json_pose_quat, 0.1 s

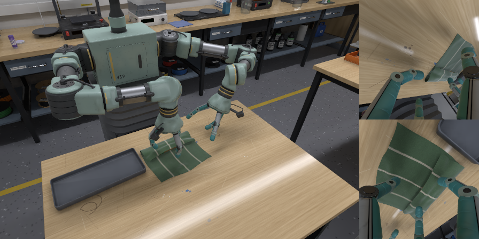R 462 18 43, -1 1 -100, -100 -9 1, 88, tips 0 -52 147, 45 26 146, -45 26 147. L 430 202 30, 3 -47 -88, 89 -39 24, 111, tips 0 96 140, -2 2 139, -79 -46 143. Base. Camera 1013 -231 628, -70 37 -61, 47 88 0
{"right": {"position": [0.462, 0.018, 0.043], "rotation": [0.001, 0.737, -0.676, -0.006], "gripper": 0.088, "thumb": [0.000, -0.052, 0.147], "index": [0.045, 0.026, 0.146], "middle": [-0.045, 0.026, 0.147]}, "left": {"position": [0.430, 0.202, 0.030], "rotation": [0.213, 0.826, 0.510, -0.113], "gripper": 0.111, "thumb": [0.000, 0.096, 0.140], "index": [-0.002, 0.002, 0.139], "middle": [-0.079, -0.046, 0.143]}, "base": [0.000, 0.000, 0.000]}

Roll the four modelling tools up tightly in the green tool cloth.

{"right": {"position": [0.450, 0.016, 0.043], "rotation": [-0.003, 0.737, -0.676, -0.003]}, "left": {"index": [-0.001, 0.001, 0.139], "middle": [-0.079, -0.046, 0.142]}}
